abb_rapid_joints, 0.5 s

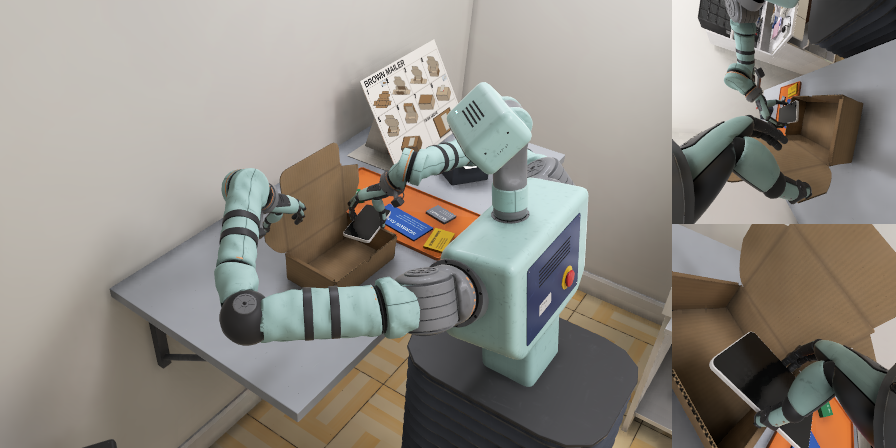R joints 65 57 -51 130 78 -105 100, 467 -122 106, 2 0 -100, 97 23 2, 65, tips 12 0 104, 17 77 105, 3 78 105. L joints 75 66 -45 103 137 -79 -49, 515 133 215, 40 -19 -90, 39 92 -3, 57, tips 12 -4 104, 18 -74 105, 4 -74 105. Torso joints 205. Base. Camera -337 1014 1098, 50 -63 -59, -78 -62 0
T_ROB_R: MoveAbsJ [64.7,57.0,-50.6,130.3,78.3,-104.7,99.6], vmax, fine, tool0;
T_ROB_R: g_MoveTo 65.3;
T_ROB_R: Set_thumb [12.3,-0.5,104.4];
T_ROB_R: Set_index [17.5,77.1,104.9];
T_ROB_R: Set_middle [3.4,77.8,105.4];
T_ROB_L: MoveAbsJ [75.3,66.3,-44.6,102.6,136.8,-78.6,-49.3], vmax, fine, tool0;
T_ROB_L: g_MoveTo 57.5;
T_ROB_L: Set_thumb [12.5,-3.9,104.4];
T_ROB_L: Set_index [17.6,-74.2,105.3];
T_ROB_L: Set_middle [3.7,-73.8,105.1];
Set_torso [204.9];
Set_base [0.0,0.0,0.0];

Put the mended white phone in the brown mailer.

T_ROB_R: MoveAbsJ [78.1,38.8,-62.2,120.7,85.4,-126.2,133.0], vmax, fine, tool0;
T_ROB_R: g_MoveTo 50.3;
T_ROB_R: Set_thumb [13.3,24.7,103.2];
T_ROB_R: Set_index [17.7,61.1,105.1];
T_ROB_R: Set_middle [3.5,70.1,105.0];
T_ROB_L: MoveAbsJ [75.5,66.4,-44.5,102.9,136.9,-78.6,-49.1], vmax, fine, tool0;
T_ROB_L: g_MoveTo 57.3;
T_ROB_L: Set_thumb [12.7,-3.9,104.3];
T_ROB_L: Set_index [17.6,-73.8,105.2];
T_ROB_L: Set_middle [3.6,-74.2,105.0];
Set_torso [203.7];
